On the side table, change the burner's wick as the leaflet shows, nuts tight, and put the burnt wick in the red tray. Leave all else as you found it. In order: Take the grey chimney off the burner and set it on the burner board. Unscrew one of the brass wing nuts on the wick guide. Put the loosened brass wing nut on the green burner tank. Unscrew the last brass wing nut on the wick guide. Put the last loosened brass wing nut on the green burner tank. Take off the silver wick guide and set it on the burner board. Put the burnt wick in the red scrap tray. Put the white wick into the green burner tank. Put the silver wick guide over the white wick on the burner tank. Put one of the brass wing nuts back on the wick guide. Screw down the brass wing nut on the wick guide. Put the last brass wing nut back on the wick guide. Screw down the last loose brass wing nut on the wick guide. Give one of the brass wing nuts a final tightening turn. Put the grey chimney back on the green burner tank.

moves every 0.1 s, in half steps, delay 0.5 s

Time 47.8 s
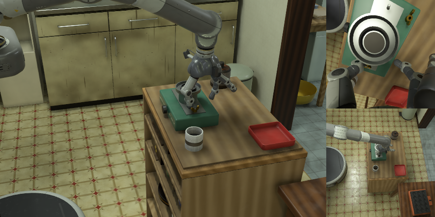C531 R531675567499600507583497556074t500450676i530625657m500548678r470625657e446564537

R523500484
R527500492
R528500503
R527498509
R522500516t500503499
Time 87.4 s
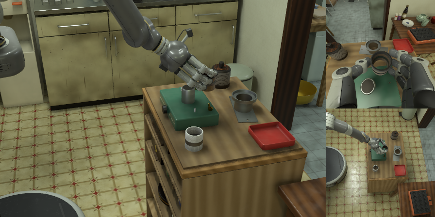C531 R539653566581559506507500400052t500462676i530530677m500538678r470534678e429534533

R589530451499508498500
R587534452500508500500
R581536455502508499500
R567536463500508497500
R551536471499506498500
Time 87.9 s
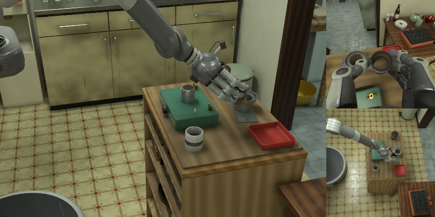C531 R564659552581559499499500400052t500463676i530530677m500538678r470534678e439549535

R533530484499504498500
R517524492499504498500
R505514496
hold
R500500500
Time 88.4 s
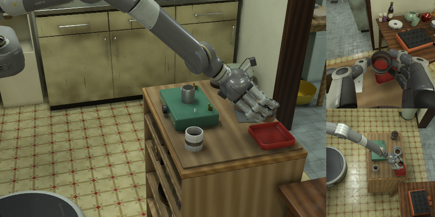C531 R583668541581559495493501400052t500463676i530530677m500538678r470534678e447565541

hold
hold
hold
R499516498
R499534496501502502500
R500540497
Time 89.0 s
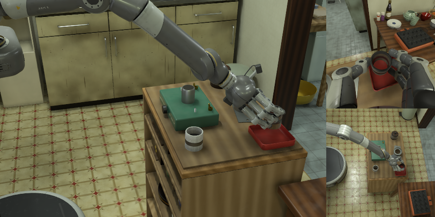C531 R587672539581559493491500400052t500463676i530530677m500538678r470534678e450574544

R500534500
R498524501
R500518500t500506499m500492499
R502508499t500502500m500497500r500499500
R499504498t500499500i500501500m500501500r500501500
Rt500498500i500503500m500502500r500502500
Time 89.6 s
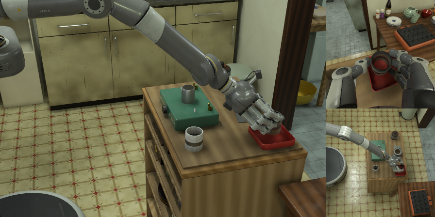C531 R587678539580559493490501400052t500463676i530530677m500538678r470534678e451579544

Rt500497500i500504500m500504500r500504500
Rt500496500i500505500m500504500r500505500
Rt500491500i500513501m500507500r500510500
Rt500493500m500504500r500508500
hold
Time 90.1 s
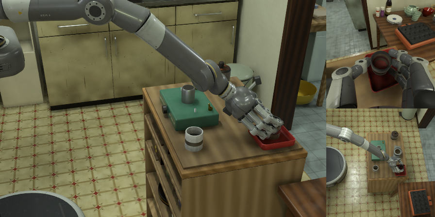C531 R586682539580559493490501400055t500461676i530530677m500539679r470535678e451582544

Ri500504500
hold
hold
hold
hold
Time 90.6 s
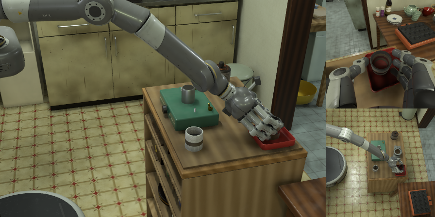C531 R586682539580559493490501400068t500454676i530543678m500545679r470544678e451582544

R498498501
R493480501
R483460501t500496500i500504500m500504500r500504500
R469444499t500492500i500508500m500508500r500508500
R453444498498502501500
R432454494
R413468489500502503500
R402480485501504504500
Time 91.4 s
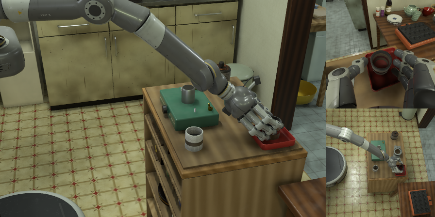C531 R585679539580559493490501400069t500453676i530545678m500545679r470545678e450577542

R403486487
R403490487501504502500
R402492485501504502500
R402496485501504504500
R402498485
